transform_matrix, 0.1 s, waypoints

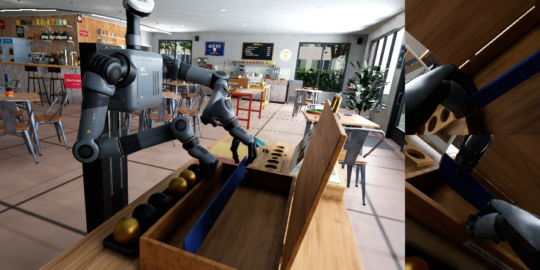R 442 -155 87, 2 2 -100, 99 -12 1, 0, tips 37 65 101, 25 43 63, 6 40 65, -13 37 60. L 556 -59 145, 0 0 -100, -99 12 0, 21, tips 17 -28 124, 25 -66 125, 6 -65 125, -14 -66 121. Base. Camera 658 -1013 495, -26 93 -26, 96 29 6
right matrix: 0.123 0.992 0.015 0.442 0.992 -0.124 0.019 -0.155 0.020 0.013 -1.000 0.087; gripper: 0.000; thumb: 0.037 0.065 0.101; index: 0.025 0.043 0.063; middle: 0.006 0.040 0.065; ring: -0.013 0.037 0.060
left matrix: -0.118 -0.993 0.005 0.556 -0.993 0.118 0.000 -0.059 -0.001 -0.005 -1.000 0.145; gripper: 0.021; thumb: 0.017 -0.028 0.124; index: 0.025 -0.066 0.125; middle: 0.006 -0.065 0.125; ring: -0.014 -0.066 0.121
base: 0.000 0.000 0.000

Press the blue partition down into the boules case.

right matrix: 0.123 0.992 -0.002 0.441 0.992 -0.123 0.004 -0.156 0.004 -0.002 -1.000 0.075; thumb: 0.035 0.066 0.102; index: 0.025 0.042 0.065; middle: 0.006 0.040 0.064; ring: -0.013 0.038 0.060
left matrix: -0.114 -0.993 -0.003 0.549 -0.993 0.114 0.003 -0.057 -0.002 0.004 -1.000 0.145; gripper: 0.020; thumb: 0.017 -0.029 0.124; index: 0.025 -0.065 0.124; middle: 0.006 -0.065 0.124
